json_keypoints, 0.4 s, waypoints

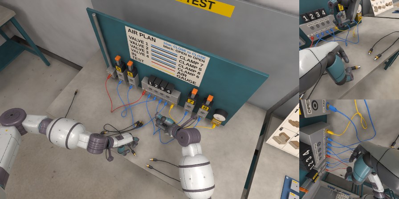R 829 -90 975, 19 98 -3, -1 -3 -100, 8, tips 24 38 133, 26 79 136, 9 54 93. L 632 -38 830, -8 -31 -95, -96 28 -1, 9, tips 24 -37 133, 26 -79 136, 9 -55 93. Base. Camera 467 -288 1949, 40 25 -88, 48 -87 -3
{"right": {"points": [805.9, -207.8, 979.0, 829.4, -89.7, 989.7, 829.2, -90.5, 961.2], "thumb": [23.8, 37.7, 133.1], "index": [26.5, 79.1, 135.8], "middle": [8.9, 53.9, 93.1]}, "left": {"points": [641.7, -0.8, 943.9, 618.3, -33.6, 829.9, 646.2, -41.7, 830.2], "thumb": [23.9, -37.5, 133.2], "index": [26.0, -79.2, 135.6], "middle": [8.5, -54.5, 92.9]}, "base": [0.0, 0.0, 0.000]}

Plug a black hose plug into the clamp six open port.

{"right": {"points": [806.4, -207.8, 979.3, 829.6, -89.6, 990.0, 829.5, -90.6, 960.5], "thumb": [23.3, 37.0, 133.1], "index": [26.7, 79.0, 136.1], "middle": [8.9, 54.0, 92.3]}, "left": {"points": [637.6, -12.8, 917.6, 614.1, -46.0, 803.7, 643.2, -54.2, 804.1], "thumb": [24.5, -38.1, 133.2], "index": [26.2, -79.9, 135.0], "middle": [8.8, -54.5, 92.6]}, "base": [0.0, 0.1, 0.000]}
